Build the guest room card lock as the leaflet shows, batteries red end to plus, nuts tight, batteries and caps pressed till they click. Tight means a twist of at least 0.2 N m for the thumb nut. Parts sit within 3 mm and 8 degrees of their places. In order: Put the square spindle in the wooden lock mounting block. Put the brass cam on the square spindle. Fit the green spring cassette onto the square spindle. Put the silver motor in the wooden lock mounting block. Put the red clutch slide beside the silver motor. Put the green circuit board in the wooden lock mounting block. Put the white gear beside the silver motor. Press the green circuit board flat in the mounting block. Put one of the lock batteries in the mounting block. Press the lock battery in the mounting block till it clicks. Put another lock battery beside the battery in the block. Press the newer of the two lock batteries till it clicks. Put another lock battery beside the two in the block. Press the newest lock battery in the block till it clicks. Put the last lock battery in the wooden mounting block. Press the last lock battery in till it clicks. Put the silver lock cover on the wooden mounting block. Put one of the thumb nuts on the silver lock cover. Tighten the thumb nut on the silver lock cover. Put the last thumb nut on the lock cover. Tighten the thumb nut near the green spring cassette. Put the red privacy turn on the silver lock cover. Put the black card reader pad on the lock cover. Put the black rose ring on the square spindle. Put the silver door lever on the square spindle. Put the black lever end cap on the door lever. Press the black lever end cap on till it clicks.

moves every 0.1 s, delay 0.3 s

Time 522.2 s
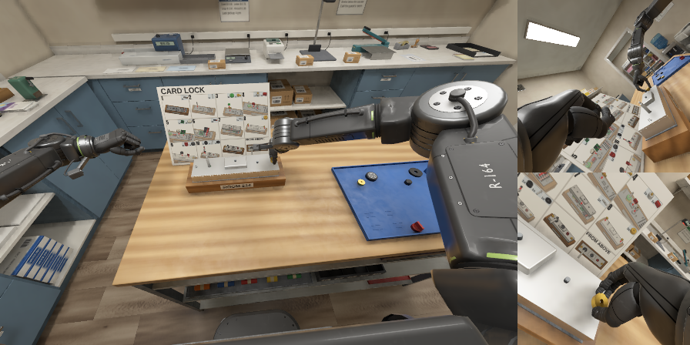C549 R514617368499600499498501600018t511524604i520553605m505556604r492535548l482535543e576542310 L409597358559573534433568470000t529446585i517465554m504466554r492468549l481468546e382564268 E495548

R504500500500501500500t506528488i498486495r499501499l500501500
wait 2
R503499501500505500500e494498502
R503499500500509500500
R503499500500514500500
R503500501500518499500t507528487
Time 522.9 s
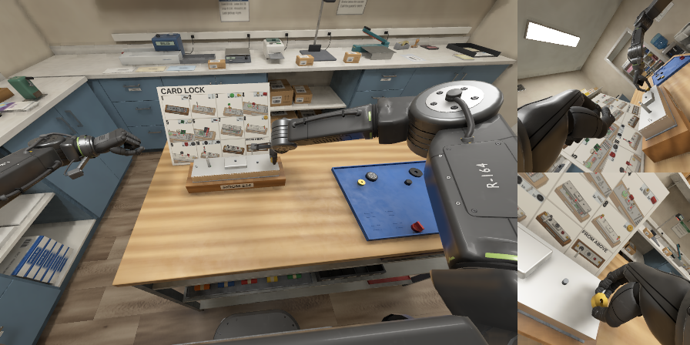C549 R514617368500600500503500600017t511525604i521553605m505556604r491536547l482535543e575542310 L409597358559573534433568470000t529446585i517465554m504466554r492468549l481468546e382564268 E495548

R503499500500520499500
R504499500500520499500
R503499500500517500500
R504499500500513500500
R504499500500509500500t509528488i496486494
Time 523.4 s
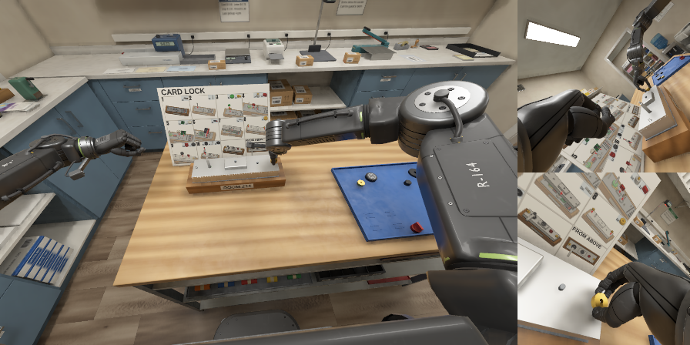C549 R514618368500600499521501598017t510524604i521553605m505556604r491536547l482536543e571543311 L409598358559573534433568470000t529446585i517465554m504466554r492468549l481468546e383565268 E495548

hold
hold
hold
Rt508522492i498489496m500493497
Rt503508498i499496499m500497499
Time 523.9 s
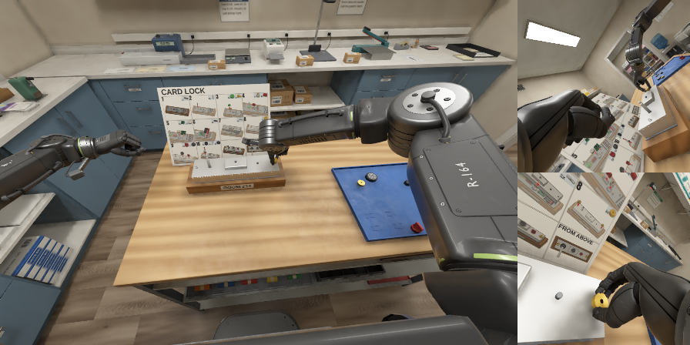C549 R514618368499600500537501593018t510524604i520553605m505556604r491536547l482536543e568544312 L409598358559573534433568470000t529446585i517465554m504466554r492468549l481468546e383565268 E495548

Rt500499500i500501500m500501500
Rt500499500i500501500m500501500
R503499499t500499500i500502500m500502500
Rt500499500i500502500m500503500
Rt500495499i500505500m500506500r500499501l500499501
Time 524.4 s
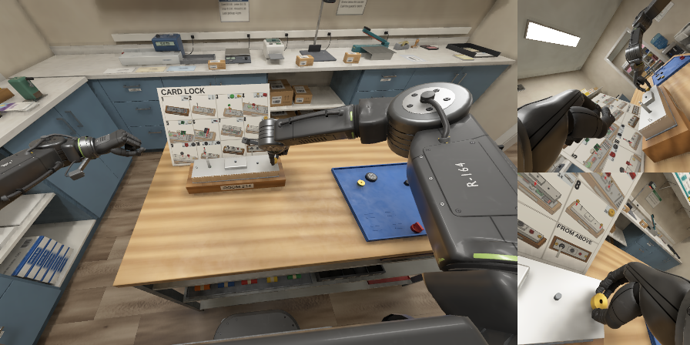C549 R514618368499600500538501593021t510522604i520555605m506556604r491536547l482536543e568544312 L409598358559573534433568470000t529446585i517465554m504466554r492468549l481468546e382565268 E495548

Rt501492500i500507500m500507501l500500502
Rt502494500m500504501r500498505l500499503
Rt502498500r500499503l501498505
Rr500499506
Rt501501500i500501500l500500502
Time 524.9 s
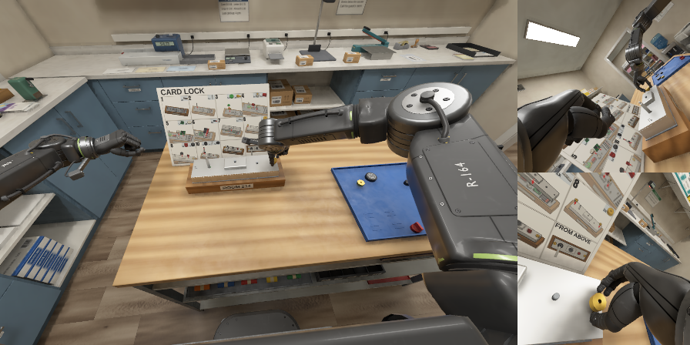C549 R514618368500600499538501592034t511515604i520561605m506563605r491535548l481535544e567544312 L409598358559573534433568470000t529446585i517465554m504466554r492468549l481468546e382565268 E495548

R501499499500498500500l500500501
R502499499500491500500r500500502l500500501e504497498
R502499499500482500500e511496497
R502499499500471500500e518496495
R501499498500463500500l501500501e524498493
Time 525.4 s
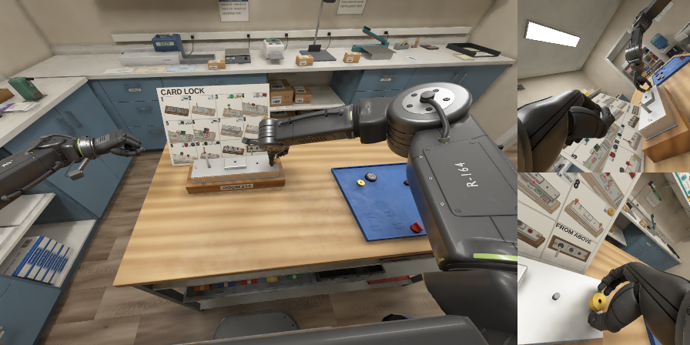C549 R514618368500600499538501593036t512515604i520563605m506564605r491534554l482534548e567544312 L409598358559573534433568470000t529446585i517465554m504466554r492468549l481468546e382565268 E495548

R502500498500458500500e526500492
R501499499500456500500e526501492
R501499499500455501500e522501493
R501500499500454501500
R502500499500454501500
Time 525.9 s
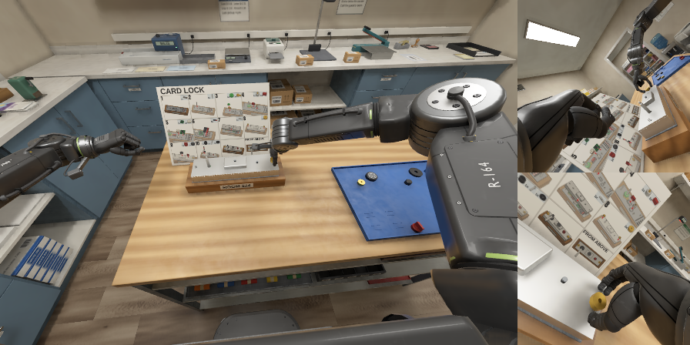C549 R514617368501600499494501600036t512515604i520564605m506564605r491534556l482533550e575541310 L409597358559573534433568470000t529446585i517465554m504466554r492468549l481468546e382564268 E495548

R501498500500456501500
R501498500501463501500
R500498500501472502500
hold
R501499498500492501500
